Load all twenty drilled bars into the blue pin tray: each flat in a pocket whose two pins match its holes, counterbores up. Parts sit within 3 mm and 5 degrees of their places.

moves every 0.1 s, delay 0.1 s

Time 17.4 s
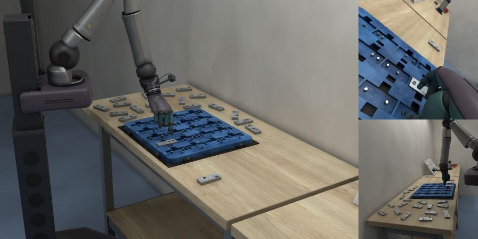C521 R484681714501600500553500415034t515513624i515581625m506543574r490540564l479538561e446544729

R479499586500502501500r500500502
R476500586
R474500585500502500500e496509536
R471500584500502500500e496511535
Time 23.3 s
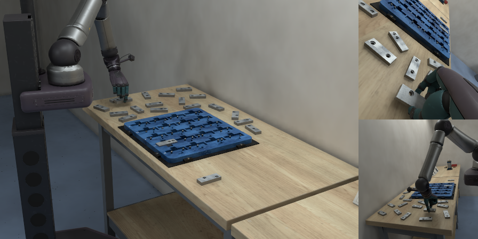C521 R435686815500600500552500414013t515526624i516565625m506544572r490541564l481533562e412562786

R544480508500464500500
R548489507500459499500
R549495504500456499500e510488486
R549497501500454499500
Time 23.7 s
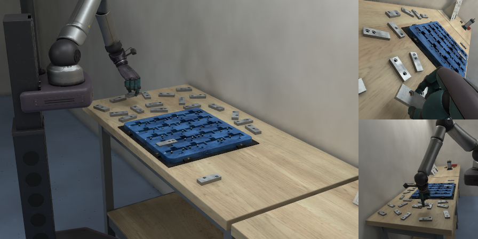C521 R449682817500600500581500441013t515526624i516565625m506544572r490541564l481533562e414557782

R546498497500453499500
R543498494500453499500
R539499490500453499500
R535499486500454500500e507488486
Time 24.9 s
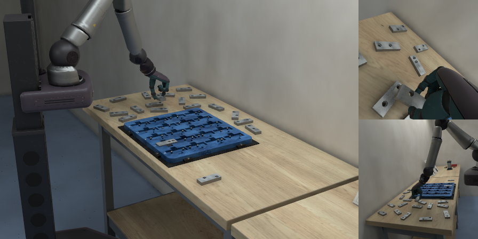C521 R477682805500600498578501562013t515526624i516565625m506544572r490541564l481533562e441549754

R510498469501465500500e559517405
R508498468501466500500e553523400
R508497466502466500500e542527401
R507496461502463500500
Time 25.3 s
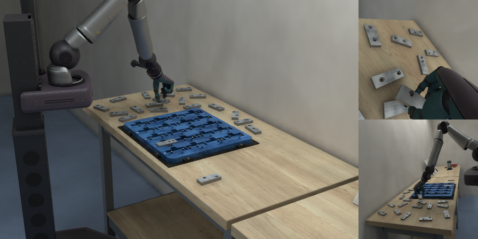C521 R479682796500600498555502583013t515526624i516565625m506544572r490541564l481533562e454552734

R505496454502459500500
R502497447502456500500
R500497441502454501500
R496498436502454501500
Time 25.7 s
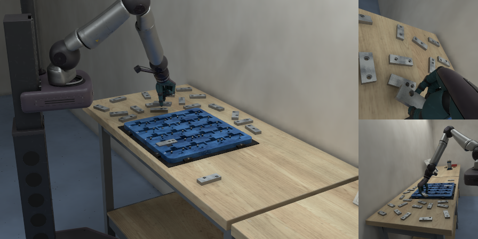C521 R481682783501600498516501599013t515526624i516565625m506544572r490541564l481533562e461559707

R493499434501454501500
R491501436501458501500
R490503443501463501500
R491508455501472501500
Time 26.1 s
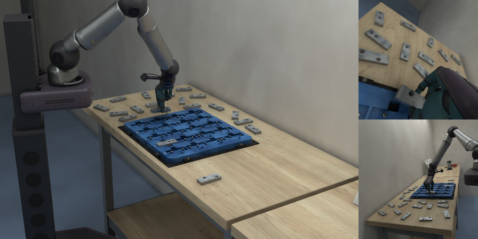C521 R479682761501600500465501594013t515526624i516565625m506544572r490541564l481533562e458559696

R493511468500480501500
R496509481500488501500
hold
R499502496
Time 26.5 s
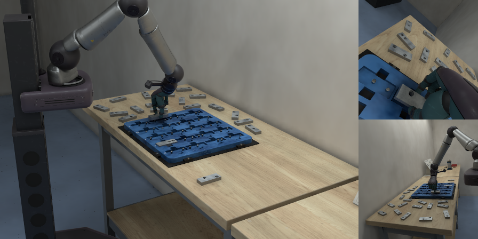C521 R477685753500600500450500587013t515526624i516565625m506544572r490541564l481533562e459560697

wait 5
R499499500
hold
hold
R500502502500502500500e501499507
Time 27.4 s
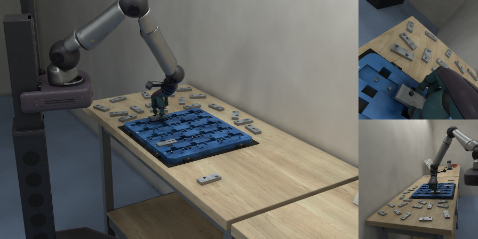C521 R477685753500600500449500586013t515526624i516565625m506544572r490541564l481533562e459560698

R500504503500503500500e502500509
R501505503e503500510
R500505501500502499500e503501509
R500506500e503501509
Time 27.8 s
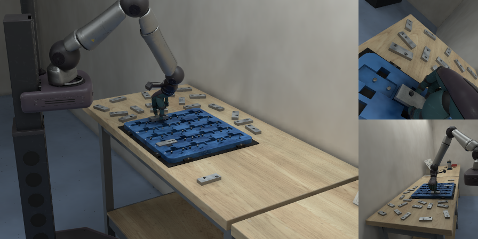C521 R477686754499600500451500587013t515526624i516565625m506544572r490541564l481533562e460560700

R499506499e503502509
R499507500e504503509
R499507500e505504509
R499506500e504503507
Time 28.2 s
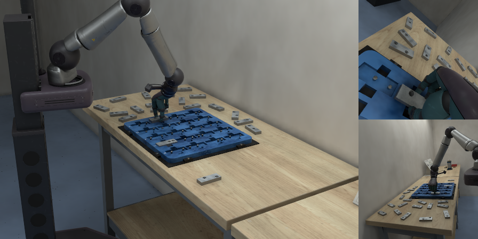C521 R477689754500600500451500587013t515526624i516565625m506544572r490541564l481533562e461561703

hold
hold
hold
hold
Rt501512497i501489497
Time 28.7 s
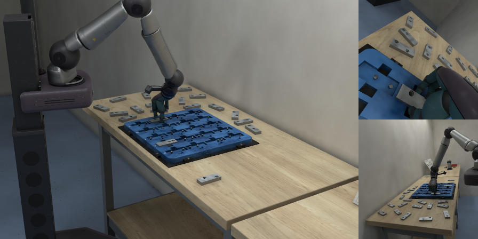C521 R477690754500600500451500587014t515526624i516565625m506544572r490541564l481533562e462561704

R499500500t501500500i500499500e501500505
Rt500498500i500502500e500499508
R499499500t500496500i500504500
R500495499t500491500i500511500m500500501r500500501l500501500e497494510
R499489500t500488500i500514500m500500502l499503498e494490512
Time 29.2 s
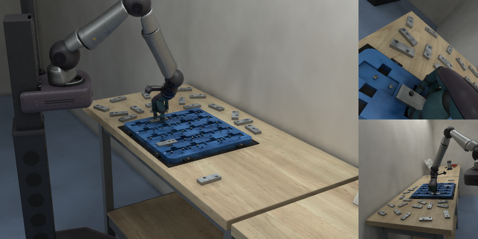C521 R477690754500600500451500587019t515522624i516568625m506544572r490541564l481533562e462561706

R498482507500501500500t500492500i499510500r500500501l499502499e490484519
R497477517t500494500i499508500r500499501l499503498e487480527
R495478533500502500500m500500501l500503499e488483534
R495483547500502500500t500499500i500501500
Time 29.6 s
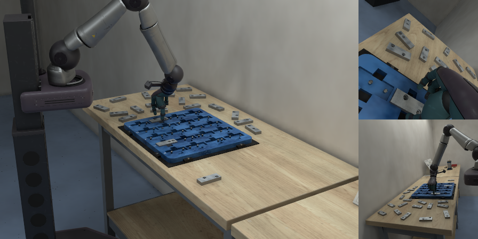C521 R477684758500600500452500588035t515512624i515581625m506543574r490540566l479537560e458555713

R493489560500503500500t500501500i500499500
R492495568500504500500i500499500l500501500
R491497573500504500500
R490499575501504500500e501508539
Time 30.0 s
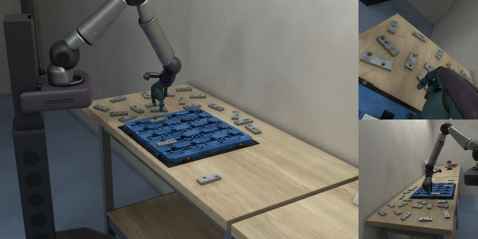C521 R475682774500600499455500589034t515513624i515580625m506543574r490540566l479539560e457554722

R490499576501504500500e500510540
R490499575501504500500e499511540
R491498570e497511539
R492499562501503499500e496510536
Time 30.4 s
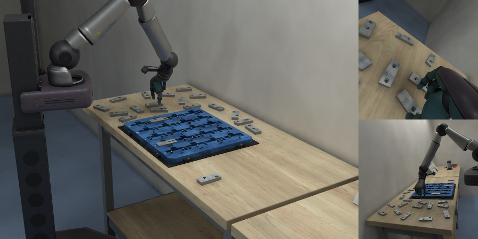C521 R472681800500600500459500591034t515513624i515580625m506543574r490540566l479539560e456557738

R494499547e497508528
R495499533501502499500e497506520
R497499518e499504512
R498499509500501500500e500503506
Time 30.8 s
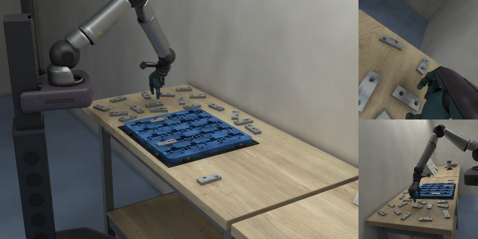C521 R471682813500600500461500592034t515513624i515580625m506543574r490540566l479539560e455559745

Re500502502
hold
hold
hold
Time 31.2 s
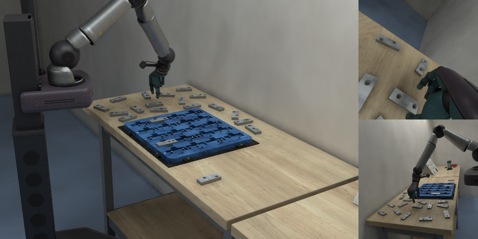C521 R471681814500600500461500592034t515513624i515580625m506543574r490540566l479539560e455559746

R497512500t500505500i500495500
R495525501
R495533501i500495500
R496532501t500504500i500495500
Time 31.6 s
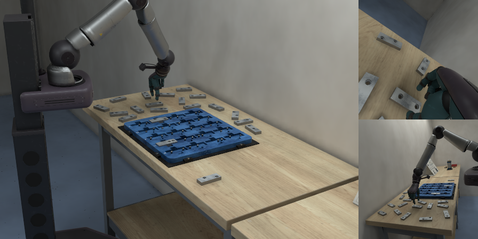C521 R470687814500600500461500592027t515518624i515576625m506543574r490540566l479539560e457563747

R497524500i500495500
R498516500t500504500i500495500
Rt500504500i500495500
Rt500504500i500495500
